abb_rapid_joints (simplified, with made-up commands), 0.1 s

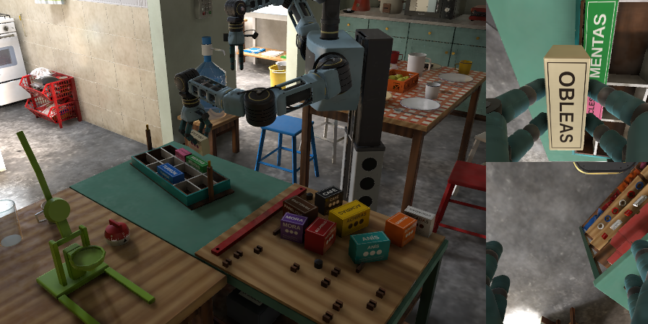R joints -14 128 30 118 -52 82 131, 385 -261 305, 0 0 -100, 0 100 0, 112, tips 19 -66 131, 19 66 131, -19 66 131, -19 -66 131. L joints 76 32 -73 80 -96 94 84, 533 132 139, -6 -13 -99, 78 61 -13, 27, tips 18 21 130, 19 -22 131, -19 -22 130, -19 22 130. Torso joints 731. Base. Camera 372 1612 779, 0 -89 -45, -100 1 -2
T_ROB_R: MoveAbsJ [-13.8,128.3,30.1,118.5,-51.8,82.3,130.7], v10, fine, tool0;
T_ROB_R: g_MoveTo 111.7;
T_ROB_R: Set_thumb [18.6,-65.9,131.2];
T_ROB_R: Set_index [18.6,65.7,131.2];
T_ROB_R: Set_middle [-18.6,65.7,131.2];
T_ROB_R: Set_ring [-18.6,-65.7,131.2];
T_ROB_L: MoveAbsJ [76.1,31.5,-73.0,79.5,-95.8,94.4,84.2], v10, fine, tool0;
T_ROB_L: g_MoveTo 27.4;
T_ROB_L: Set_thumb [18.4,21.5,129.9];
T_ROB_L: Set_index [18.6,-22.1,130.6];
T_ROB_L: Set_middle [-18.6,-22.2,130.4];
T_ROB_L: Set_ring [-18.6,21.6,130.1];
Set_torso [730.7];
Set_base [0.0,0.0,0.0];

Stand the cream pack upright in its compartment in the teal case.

T_ROB_R: MoveAbsJ [-14.4,128.4,29.9,117.8,-51.9,82.2,130.2], v30, fine, tool0;
T_ROB_L: MoveAbsJ [76.3,30.8,-73.2,78.3,-95.9,94.4,83.8], v50, fine, tool0;
T_ROB_L: g_MoveTo 12.5;
T_ROB_L: Set_thumb [18.9,6.9,124.8];
T_ROB_L: Set_index [17.6,1.8,120.7];
T_ROB_L: Set_middle [-19.6,0.8,121.4];
T_ROB_L: Set_ring [-19.6,-0.4,121.1];
Set_base [7.4,-6.9,0.0];
